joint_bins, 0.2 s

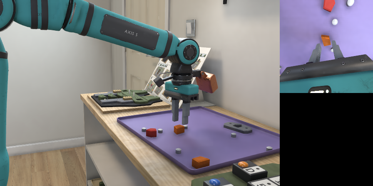R joints -15 1 106 0 73 -14, 634 153 49, 0 0 -100, -49 87 0, 34. Base. Camera 372 -739 333, 14 97 -21, 99 -14 0

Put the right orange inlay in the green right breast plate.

128 129 129 128 127 125 79 128 128 128
